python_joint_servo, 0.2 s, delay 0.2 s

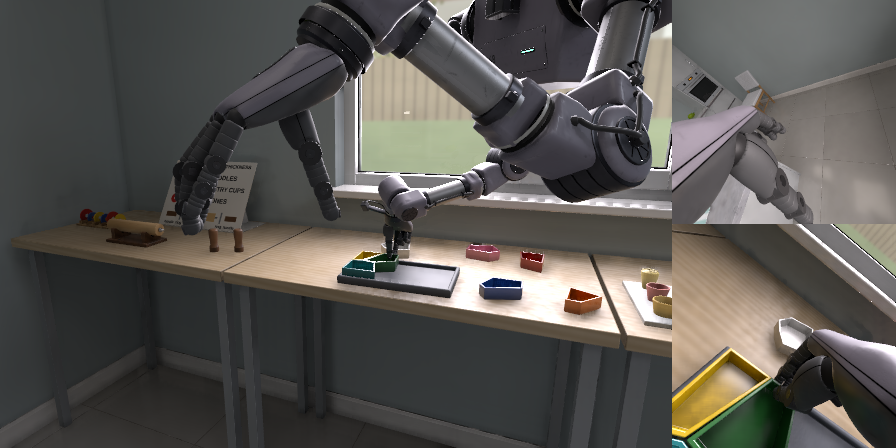R joints -27 1 103 -28 -91 126, 185 -372 40, 9 4 -100, -52 -85 -8, 0, tips 15 38 124, 21 53 126, 5 52 125, -12 43 56, -28 40 51. L joints 30 27 96 27 -88 3, 593 425 352, 0 0 -100, -100 0 0, 96, tips 15 12 123, 26 -105 124, 5 -106 125, -16 -106 122, -40 -102 103. Torso joints 677. Base. Camera 614 804 429, -21 -95 -23, -98 22 -1
right.servo_j([-0.474, 0.016, 1.792, -0.488, -1.597, 2.207])
right.gripper.move(0.000)
right.move_thumb(0.015, 0.038, 0.124)
right.move_index(0.021, 0.053, 0.126)
right.move_middle(0.005, 0.052, 0.125)
right.move_ring(-0.012, 0.043, 0.056)
right.move_little(-0.028, 0.040, 0.051)
left.servo_j([0.518, 0.472, 1.684, 0.468, -1.545, 0.051])
left.gripper.move(0.096)
left.move_thumb(0.015, 0.012, 0.123)
left.move_index(0.026, -0.105, 0.124)
left.move_middle(0.005, -0.106, 0.125)
left.move_ring(-0.016, -0.106, 0.122)
left.move_little(-0.040, -0.102, 0.103)
torso.move(0.677)
base.move(0.000, 0.000, 0.000)

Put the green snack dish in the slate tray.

right.servo_j([-0.474, 0.017, 1.793, -0.486, -1.596, 2.207])
right.gripper.move(0.009)
right.move_thumb(0.015, 0.032, 0.124)
right.move_index(0.022, 0.062, 0.126)
right.move_middle(0.005, 0.059, 0.125)
right.move_ring(-0.012, 0.042, 0.058)
right.move_little(-0.028, 0.039, 0.053)
